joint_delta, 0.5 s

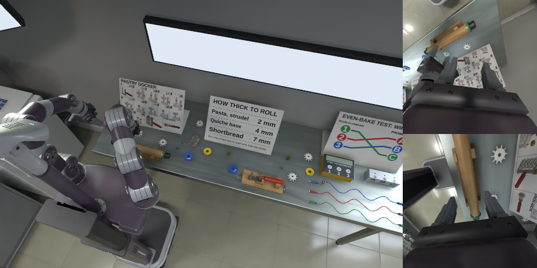R joints -34 24 26 98 0 32 124, 376 26 177, 0 0 -100, 100 0 0, 64. L joints 7 -9 9 132 16 35 -58, 355 188 341, 28 -13 -95, 62 78 7, 57. Torso joints 837. Base. Camera -223 -564 1474, 48 16 -86, 28 -96 -2

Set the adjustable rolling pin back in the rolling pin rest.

done
